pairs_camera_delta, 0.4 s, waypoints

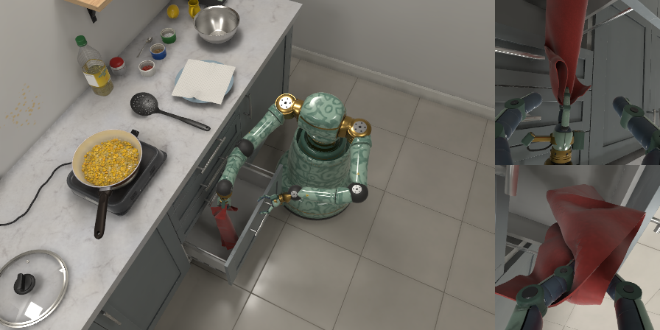R -103 188 1789, -6 56 83, 100 10 1, 0, tips 0 -1 97, 0 6 99. L 56 181 1786, -86 37 35, 14 83 -54, 49, tips 0 30 96, 0 -30 97. Camera 2193, -3 -54 -84

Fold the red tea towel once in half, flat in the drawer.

R: position x=+0 y=+0 z=+0 thumb thumb_x=+0 thumb_y=+20 thumb_z=-14 index index_x=+0 index_y=-32 index_z=-24 | L: position x=+0 y=+0 z=+0 grip=+1 index index_x=+0 index_y=-1 index_z=+0
